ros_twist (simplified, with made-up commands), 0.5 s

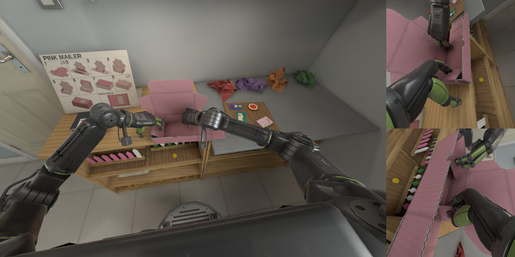R 529 -65 41, 58 -22 -78, 38 93 2, 0, tips 15 45 120, 22 58 124, 2 53 122, -10 43 56, -22 42 51. L 479 135 58, 19 7 -98, -43 90 -2, 79, tips 15 -1 124, 24 -92 126, 7 -97 125, -10 -40 66, -21 -39 59. Base. Head -8 52. Camera 93 -11 542, 61 -9 -79, -14 -99 0

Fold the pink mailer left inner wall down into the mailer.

right_twist: {linear: {x: 0.000, y: -0.001, z: 0.000}, angular: {x: 0.00, y: 0.00, z: 0.00}}
right_gripper: {position: 0.000}
right_thumb: {thumb_x: 0.000, thumb_y: 0.000, thumb_z: 0.000}
right_index: {index_x: 0.000, index_y: 0.000, index_z: 0.000}
right_middle: {middle_x: 0.000, middle_y: 0.000, middle_z: 0.000}
right_ring: {ring_x: 0.000, ring_y: 0.000, ring_z: 0.000}
right_little: {little_x: 0.000, little_y: 0.000, little_z: 0.000}
left_twist: {linear: {x: -0.020, y: -0.022, z: 0.004}, angular: {x: -0.03, y: 0.09, z: 0.69}}
left_gripper: {position: 0.064}
left_thumb: {thumb_x: 0.000, thumb_y: 0.000, thumb_z: 0.000}
left_index: {index_x: 0.000, index_y: -0.005, index_z: 0.000}
left_middle: {middle_x: -0.001, middle_y: 0.008, middle_z: -0.003}
left_ring: {ring_x: 0.000, ring_y: 0.000, ring_z: 0.000}
left_little: {little_x: 0.000, little_y: 0.000, little_z: 0.000}
cmd_vel: {linear: {x: 0.000, y: 0.000}, angular: {z: 0.000}}
head: {pan: 0.00, tilt: 0.00}
